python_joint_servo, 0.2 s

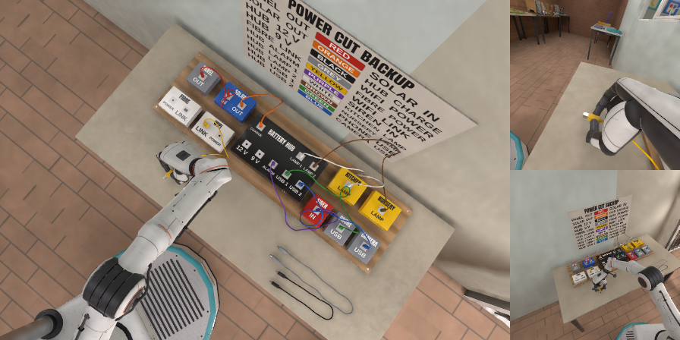R joints -26 50 82 26 80 -118, 481 401 28, -38 -2 -93, -18 98 5, 0, tips 25 52 154, 26 80 156, 9 63 90, -14 60 80, -31 60 72. Torso joints 487. Base. Camera 651 96 1277, 7 13 -99, 86 -51 0
arm.servo_j([-0.462, 0.865, 1.433, 0.461, 1.389, -2.051])
arm.gripper.move(0.000)
arm.move_thumb(0.025, 0.052, 0.154)
arm.move_index(0.026, 0.080, 0.156)
arm.move_middle(0.009, 0.063, 0.090)
arm.move_ring(-0.014, 0.060, 0.080)
arm.move_little(-0.031, 0.060, 0.072)
torso.move(0.487)
base.move(0.000, 0.000, 0.000)

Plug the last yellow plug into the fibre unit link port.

arm.servo_j([-0.462, 0.834, 1.433, 0.438, 1.417, -2.032])
arm.move_thumb(0.026, 0.058, 0.151)
arm.move_index(0.027, 0.073, 0.153)
arm.move_ring(-0.014, 0.060, 0.079)
